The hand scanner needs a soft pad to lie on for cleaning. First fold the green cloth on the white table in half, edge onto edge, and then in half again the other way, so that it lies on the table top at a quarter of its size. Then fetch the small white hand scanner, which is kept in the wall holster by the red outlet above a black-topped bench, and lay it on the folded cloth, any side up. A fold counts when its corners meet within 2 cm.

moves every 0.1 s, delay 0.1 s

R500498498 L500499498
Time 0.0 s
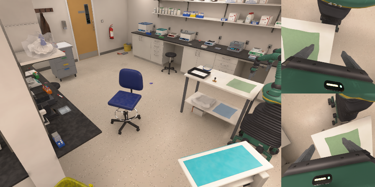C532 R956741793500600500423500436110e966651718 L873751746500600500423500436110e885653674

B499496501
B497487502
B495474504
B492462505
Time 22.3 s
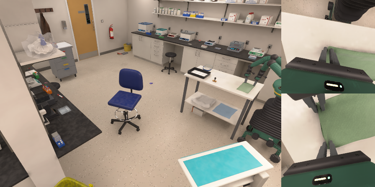C532 R923815832500600490424493435008e961695794 L943815808491599504424495435009e924698750

R497501496500500500495 L497501496
R496501495 L496501495
R496501496 L496501495
hold
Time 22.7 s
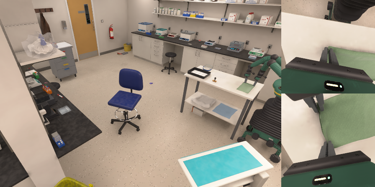C532 R922815831499600491424494435005e960695793 L942815807491599504424496435008e923697749

R499501498
hold
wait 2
R497490496 L496490496
R494478494 L493478493
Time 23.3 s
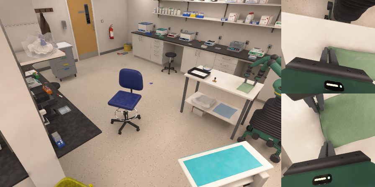C532 R921815831499600491424493435004e960695793 L942815807491600504424495435008e923697749

R489466490 L489466489
R485461484 L485461484
R480459479 L480460480e484472475
R476461477 L475462478e483473472
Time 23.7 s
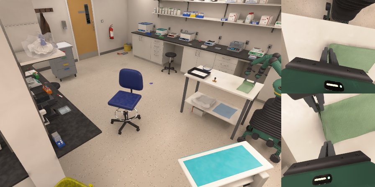C532 R916801826499600491424493435004e961688788 L937801802491599504424496435008e920687743

R471467475 L471467475e483474470
R469474473 L469473473e485477470
R473480476 L472480475e488482475
R479486481 L479486481e491488481
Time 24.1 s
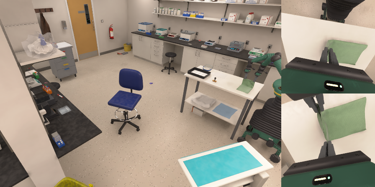C532 R904789816500600491424494435004e959684780 L925789792491599505424496435008e913676730

R489492489 L489492489
L497497496
hold
hold
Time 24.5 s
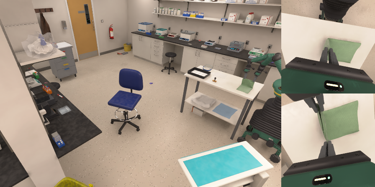C532 R900786812500600491424494435004e957684777 L920786788491600504424496435008e911672724

hold
hold
R501499500
hold
L501499500
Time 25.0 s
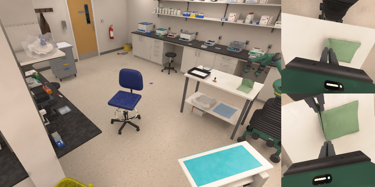C532 R900787813500600490424494435004e957684777 L920786788491600504424495435008e911672724

hold
hold
hold
R494498487501500499500 L493498486501500499500
R486499474502501498500 L485499473502501499500
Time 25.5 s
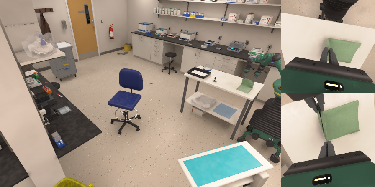C532 R900787813500600490424494435004e957684777 L921787789491600504424495435008e911672725

R477503464504501499500 L477502465503501500500
R472508462504501501500 L471507462502501502500
R468515465503500505500e490509490 L467515464502500506500
R467522470502500509500e494508498 L467521469502500509500
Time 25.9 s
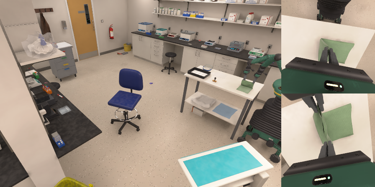C532 R890789798500600495423497436004e952687769 L910789774489599507423497436008e911666714

R471526475502500509500e493512501 L472525476501500508500
R477527480501500507500e490517501 L477526480500500506500
R482524485e489520503 L483524484
R486520488e491519505 L488519488
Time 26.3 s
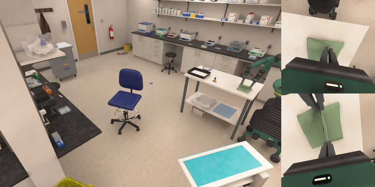C532 R879799789491600497424491436004e949691769 L899799765481598509424491436008e911667716

R493511493 L494511493
R499503498 L498503497
hold
hold
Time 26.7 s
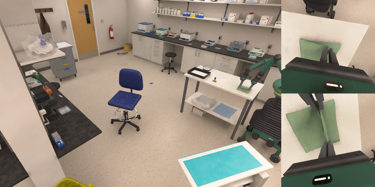C532 R875805786490599497424490436004e947696770 L895805761480598509424490436008e910669719

hold
hold
hold
L501499501
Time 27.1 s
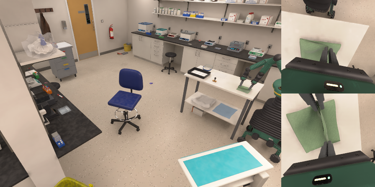C532 R875805786490599497424490436004e947696770 L895804761480598509424490436008e910669719

R501498500 L502499501501500500500
hold
L501498500
hold
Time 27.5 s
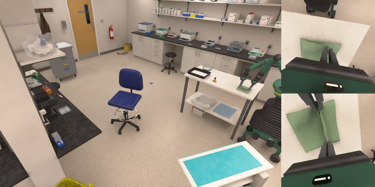C532 R875805786490599497424490436004e947696770 L896805762480597509424490436008e910669719

hold
R496502496500500501500 L495501494500500501500e495502499
R490506492 L488504489500500502500
R487508489501500502500e494514501 L485506487500500502500
R488509489e496513504 L485507488500500502500
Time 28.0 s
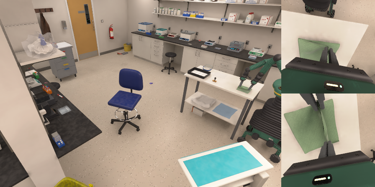C532 R873806784489599497424489436004e946698769 L893805760478597509424489436008e909669718

R492510493500500502500 L491509492
R497512497 L497511496
R500508500 L500507499
Re501505507
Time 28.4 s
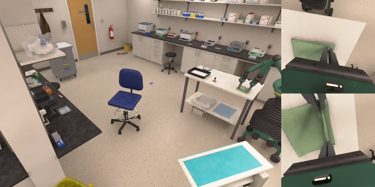C532 R869812781487599497424488436004e944703771 L888811756477597509424488436008e908671721

R501498500501500501511e502503510 L501499499500499501507
R499498497 L498499497
R497498496500500500500 L496499495500500500500
R497498496e499507503
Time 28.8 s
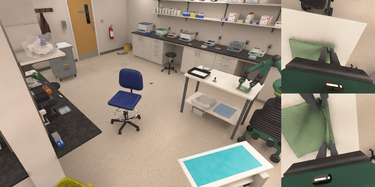C532 R869812781486599498424488436015e944704773 L888811756476597509425488435015e908672722

Re501506508
R500499499500500500515 L501498499500500500515
R499498497 L498498497
R495498494 L495498495
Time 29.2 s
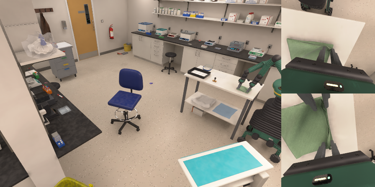C532 R867812780487599498424489436029e944706774 L887811755477597509424488436029e908671721

R491498492 L493499492
R489499490 L491499491
R488499488e495516496 L490500491
R490500490500500501500 L491501491
